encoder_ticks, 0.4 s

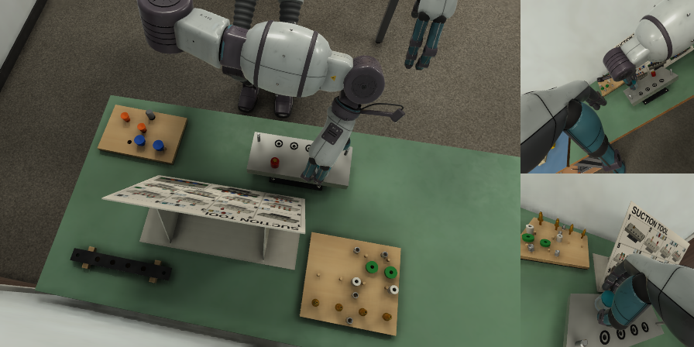R joints 134 -9 -95 77 65 -102 112, 745 298 908, 1 -1 -100, 87 -48 1, 42, tips 21 27 153, 34 90 155, 9 89 154. L joints 36 80 47 132 91 -102 36, 481 444 1109, 0 0 -100, -100 0 0, 119, tips 21 14 152, 30 -130 154, 6 -130 154. Torso joints 281. Base. Camera 1112 233 1772, -35 -10 -93, -19 98 -3
3578,1944,972,2923,2784,893,3323,42,21,27,153,34,90,155,9,89,154,2457,2964,2581,3550,3078,889,2454,119,21,14,152,30,-130,154,6,-130,154,281,0,0,2048

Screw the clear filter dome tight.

3575,1999,979,2992,2753,998,3169,42,22,27,153,34,90,155,9,89,154,2457,2964,2580,3551,3078,889,2455,119,21,14,152,30,-130,154,6,-130,154,281,0,0,2048
